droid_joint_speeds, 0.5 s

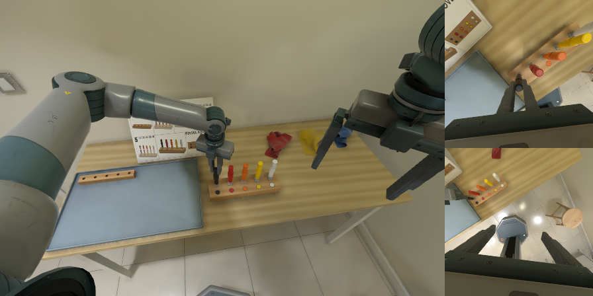R joints 100 47 -74 137 -67 101 -66, 394 -201 487, -1 0 -100, -34 -94 0, 128. L joints 83 29 -109 100 80 -69 -116, 579 126 166, 0 0 -100, -18 -98 0, 20. Torso joints 891. Base. Camera 132 14 814, 65 13 -75, 19 -98 0

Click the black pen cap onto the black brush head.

[0.00, 0.00, 0.00, 0.01, 0.00, 0.00, 0.01, 0.00, 0.02, 0.01, 0.01, 0.02, 0.01, -0.02, 0.01, 1.00, 0.001, 0.000, 0.000, 0.000]
